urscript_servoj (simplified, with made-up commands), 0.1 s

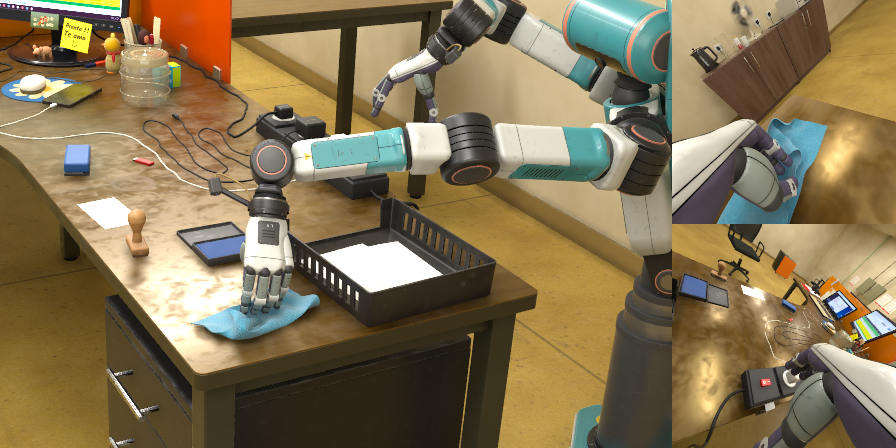R joints 127 14 -82 102 -105 97 -93, 546 80 171, 0 0 -100, 100 0 0, 93, tips 15 -10 122, 21 103 119, 4 105 123, -13 105 119, -28 101 98. L joints -58 141 34 28 102 -78 103, 666 638 18, 16 1 -99, 42 -91 6, 12, tips 15 -34 122, 21 -63 123, 4 -60 123, -13 -59 120, -28 -62 108. Torso joints 143. Camera 167 2120 858, 22 -89 -41, -96 -26 5
right: servoj([2.2211, 0.2382, -1.4287, 1.7855, -1.8256, 1.7001, -1.6303])
right: rq_move(0)
right: set_thumb([0.015, -0.010, 0.122])
right: set_index([0.021, 0.103, 0.119])
right: set_middle([0.004, 0.105, 0.123])
right: set_ring([-0.013, 0.105, 0.119])
right: set_little([-0.028, 0.101, 0.098])
left: servoj([-1.0045, 2.4547, 0.5901, 0.4889, 1.7775, -1.3653, 1.7932])
left: rq_move(222)
left: set_thumb([0.015, -0.034, 0.122])
left: set_index([0.021, -0.063, 0.123])
left: set_middle([0.004, -0.060, 0.123])
left: set_ring([-0.013, -0.059, 0.120])
left: set_little([-0.028, -0.062, 0.108])
set_torso([0.143])

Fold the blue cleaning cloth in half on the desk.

right: servoj([2.2212, 0.2377, -1.4287, 1.7846, -1.8256, 1.7001, -1.6307])
left: servoj([-1.0079, 2.4507, 0.5912, 0.4851, 1.7784, -1.3605, 1.7883])
left: rq_move(241)
left: set_thumb([0.015, -0.038, 0.122])
left: set_index([0.021, -0.060, 0.122])
left: set_middle([0.004, -0.056, 0.123])
left: set_ring([-0.013, -0.054, 0.120])
left: set_little([-0.028, -0.056, 0.107])
